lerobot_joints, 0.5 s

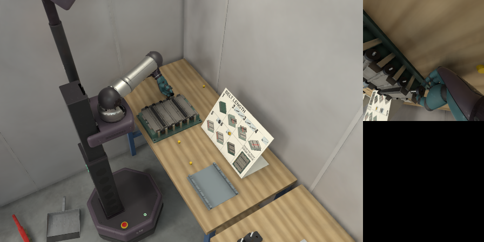R joints -25 87 38 63 -84 94 -25, 504 198 56, 32 -95 0, 0 0 -100, 12, tips 15 28 124, 15 66 125, 7 44 68, -10 42 60, -21 40 54. Torso joints 826. Base. Camera -173 -1131 1488, 32 57 -75, 87 -49 1
{"j1.pos": -25.2, "j2.pos": 87.3, "j3.pos": 38.3, "j4.pos": 62.5, "j5.pos": -84.4, "j6.pos": 94.3, "j7.pos": -25.4, "grip.pos": 12, "thumb_x.pos": 15.3, "thumb_y.pos": 28.0, "thumb_z.pos": 124.1, "index_x.pos": 14.9, "index_y.pos": 66.3, "index_z.pos": 125.1, "middle_x.pos": 6.7, "middle_y.pos": 43.7, "middle_z.pos": 67.7, "ring_x.pos": -9.9, "ring_y.pos": 41.9, "ring_z.pos": 60.0, "little_x.pos": -21.4, "little_y.pos": 40.4, "little_z.pos": 54.2, "t1.pos": 825.6, "forward.pos": 0.0, "left.pos": 0.0, "turn_left.pos": 0.0}

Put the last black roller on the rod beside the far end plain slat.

{"j1.pos": -23.5, "j2.pos": 86.2, "j3.pos": 37.8, "j4.pos": 65.5, "j5.pos": -84.6, "j6.pos": 93.0, "j7.pos": -24.2, "grip.pos": 0, "thumb_x.pos": 15.9, "thumb_y.pos": 32.4, "thumb_z.pos": 123.1, "index_x.pos": 16.0, "index_y.pos": 62.1, "index_z.pos": 124.0, "middle_x.pos": 6.6, "middle_y.pos": 43.7, "middle_z.pos": 67.6, "ring_x.pos": -10.0, "ring_y.pos": 42.1, "ring_z.pos": 59.9, "little_x.pos": -21.0, "little_y.pos": 40.4, "little_z.pos": 54.1, "t1.pos": 825.6, "forward.pos": 0.0, "left.pos": 0.0, "turn_left.pos": 0.0}
